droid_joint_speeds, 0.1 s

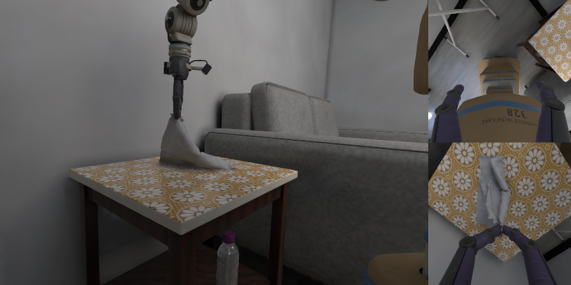R joints -33 139 -2 83 -34 37 37, 430 -551 657, 3 -1 -100, 5 100 -1, 0, tips 0 -4 146, 0 9 148. L joints 170 -11 -104 83 -66 71 -79, 284 -10 919, 0 0 -100, 0 -100 0, 126, tips 0 75 146, 0 -74 147. Torso joints 208. Camera 386 98 650, -9 -99 -11, -100 9 3

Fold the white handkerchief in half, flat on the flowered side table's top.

[-0.01, 0.00, -0.01, -0.02, 0.01, 0.01, -0.01, 1.00, 0.000, 0.000, 0.000, 0.000, 0.000, 0.000, 0.00, 0.00, 0.00, 0.00, 0.00, 0.00, 0.00, 0.00, 0.000, 0.000, 0.000, 0.000, 0.000, 0.000, 0.000]
